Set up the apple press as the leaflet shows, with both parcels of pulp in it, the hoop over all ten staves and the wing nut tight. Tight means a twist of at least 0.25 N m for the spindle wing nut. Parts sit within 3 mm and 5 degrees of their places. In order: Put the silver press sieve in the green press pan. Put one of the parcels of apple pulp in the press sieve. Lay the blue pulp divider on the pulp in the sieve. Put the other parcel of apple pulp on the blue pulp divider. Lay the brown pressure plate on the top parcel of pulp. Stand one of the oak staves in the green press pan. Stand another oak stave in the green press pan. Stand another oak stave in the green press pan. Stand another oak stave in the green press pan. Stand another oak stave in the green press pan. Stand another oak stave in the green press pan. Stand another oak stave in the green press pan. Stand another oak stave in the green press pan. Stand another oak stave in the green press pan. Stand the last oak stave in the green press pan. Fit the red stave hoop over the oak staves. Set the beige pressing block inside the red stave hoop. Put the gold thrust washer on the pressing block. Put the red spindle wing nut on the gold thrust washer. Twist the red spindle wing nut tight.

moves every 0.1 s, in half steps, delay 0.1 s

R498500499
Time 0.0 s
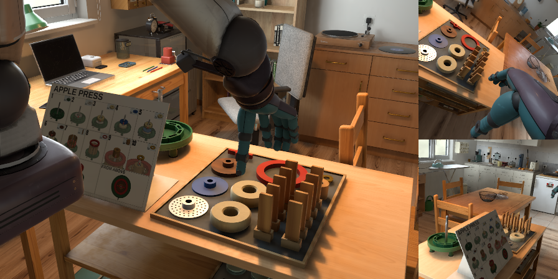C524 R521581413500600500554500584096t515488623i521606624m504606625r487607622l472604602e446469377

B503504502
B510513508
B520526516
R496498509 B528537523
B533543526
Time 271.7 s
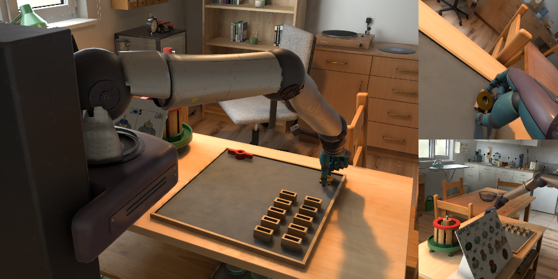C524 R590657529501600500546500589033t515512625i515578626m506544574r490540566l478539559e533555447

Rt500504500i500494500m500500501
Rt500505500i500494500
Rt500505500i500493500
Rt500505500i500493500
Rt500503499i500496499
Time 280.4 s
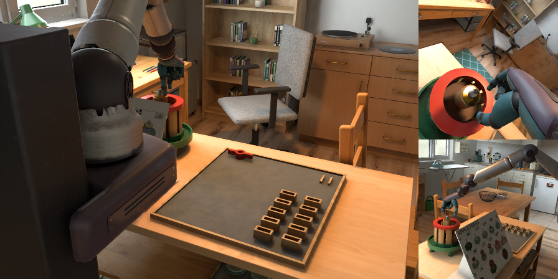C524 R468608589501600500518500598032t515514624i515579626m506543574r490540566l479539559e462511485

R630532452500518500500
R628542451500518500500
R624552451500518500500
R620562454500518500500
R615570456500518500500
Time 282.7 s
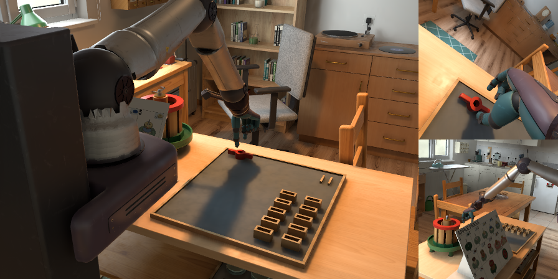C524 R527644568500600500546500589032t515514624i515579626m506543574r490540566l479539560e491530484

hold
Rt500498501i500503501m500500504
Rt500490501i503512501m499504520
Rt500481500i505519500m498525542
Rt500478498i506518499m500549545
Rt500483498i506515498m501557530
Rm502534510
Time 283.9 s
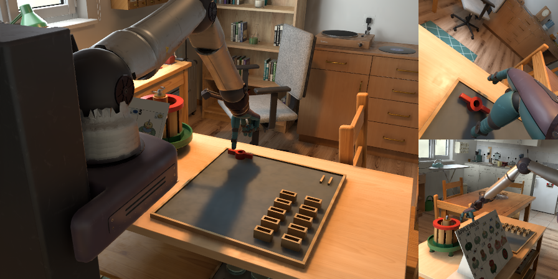C524 R527644568500600500546500589096t515488623i523604625m506605625r490540566l479539560e491530484

R501500498t500503501i500497500m500496500
R499514497t500512501i500488500m500488500
R500532496t500512501m500488500
R500546496t500513500m500488500
R500552496t500511500i500491499m500488500
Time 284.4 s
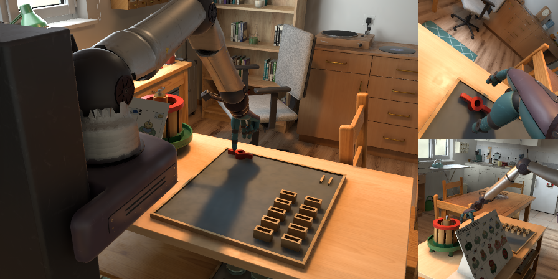C524 R527645568500600500546500589086t515495625i523595627m506598625r490540566l479539560e491532485

R501544498t500513500i500487500m500488500
R499536497t500514500i500487500m500488500
R500522496t500502500i500499500m500499500
Rt501503500i500499500m500499500r500500498l500500498
Rt500502500i500496500m500496500r500500501l500499500
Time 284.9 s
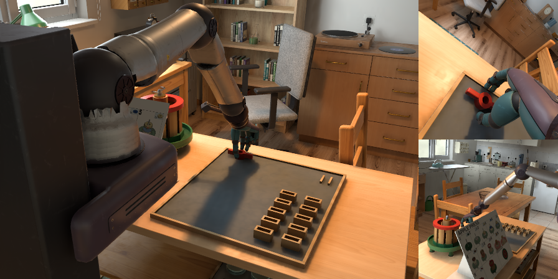C524 R527655568500600500546500589050t515514624i523579625m506580625r490540566l479539560e491539486

Ri500495500m500495500r500500501l500500501
R501498498t500499500i501500500m500499500r500500501l500500501
Rt500504500i500499500m500499500r500500499l500501499
Ri500496500m500495500r500500499l501500500
Rm500495500r500499500
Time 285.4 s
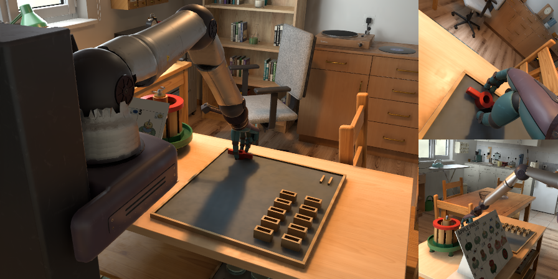C524 R527655568500600500546500589048t515515624i524578625m506578625r490540566l479539559e491540486

Rt500504500i500495500m500495500r500500501l500500501
Rt500504500i500496500m500495500
Rt500504500i500496500m500495500
Rt500504500i500496500m500495500
Rt500504500i500496500m500495500
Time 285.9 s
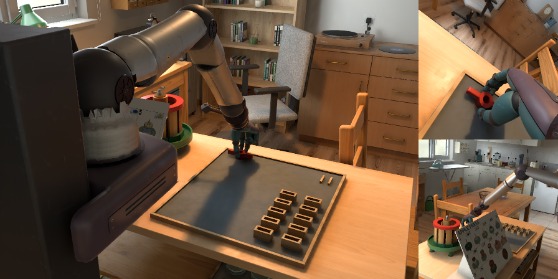C524 R527655568500600500546500589034t515522624i523571625m506571625r490540566l479539560e491540486

Rt500505500i500496500m500495500
Rt500501500i501500500m500499500
Rt500506499i500498500m500498499r500500499l500500499
Rt501511497i499496499m500496498r500500497l501500497
Rt501513497i499494499m500494498
Rm500494498r500500497
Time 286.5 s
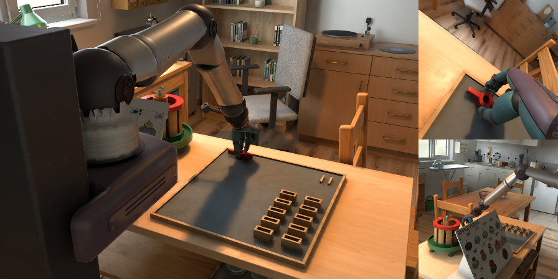C524 R527655568500600500546500589027t515525624i524567626m506566625r490540565l479539558e491540486

Rt501513497i499493498m500493497r500500497l501500497
Rm500493498r500500497
Rr500500497
R499494497r500500497l500500498
R499480497
R501462498r500501497l500500498
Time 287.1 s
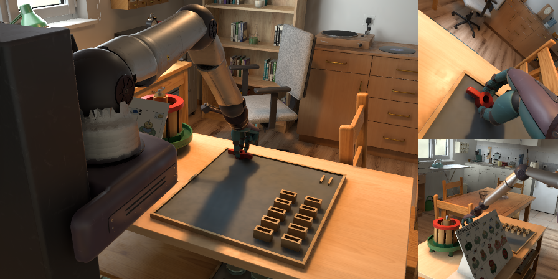C524 R527655568500600500546500589026t515525624i524567625m506566625r490540560l479539554e491540486

R501440498
R501426498
R499428497499500502500r499501499l500501499
R499440497
R501462498
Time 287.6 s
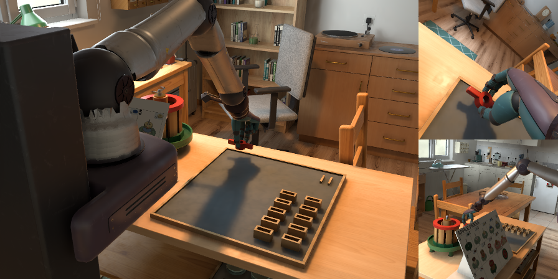C524 R527645568500600500546500589026t515525624i524567625m506566626r490541557l479540552e491530484

Rr500501499l500501499
hold
hold
R486480503502496501500
R468462509500490500500
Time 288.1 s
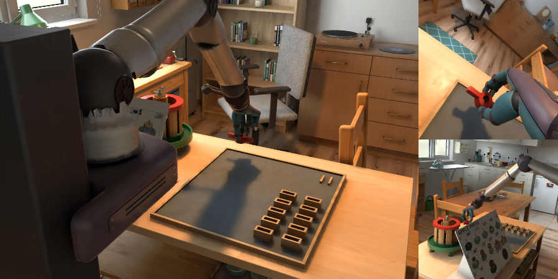C524 R527640568500600500546501589026t515525624i524567625m506566626r490542556l478541551e491527483

R445436518500480500500
R426418524500472500500
R412404529501468498500
R405398530500466500500
R400400533500464500500
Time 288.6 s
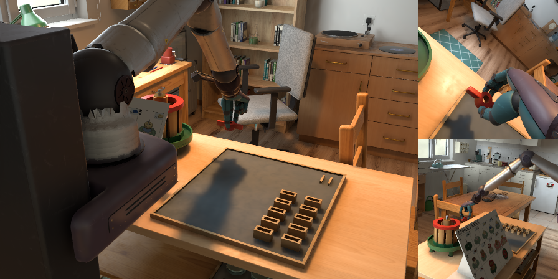C524 R516628572500600500534500594026t515525624i524567625m506565625r490542556l478541551e490518481

R400402533500462500500
R396406533500460500500
R392410536500460500500
R387418538500458500500
R383428538500456500500
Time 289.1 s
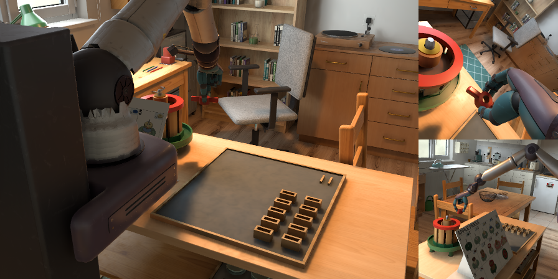C524 R497611578501600500510500599026t515525624i524567625m506565625r490542556l478541551e488509477

R376446540500454500500
R373462541500452500500
R377478541500454500500
R390488537500458500500e477556534
R423502525500472500500e484550528
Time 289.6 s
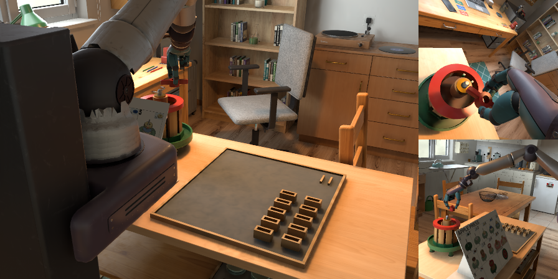C524 R472599587502600500478501597026t515525624i524567625m506565625r490542556l478541551e485512480

R454512512502484501500
R481514503
hold
R499502497500498500500
hold
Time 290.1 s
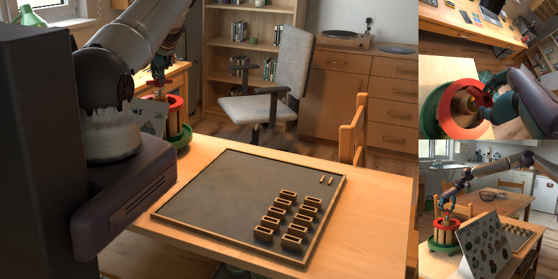C524 R459600592502600500462500593026t515525624i524567625m506565625r490542556l478541551e483519484

R502496496
hold
R502498496
R503504497
R503510497501500498500
R503512497
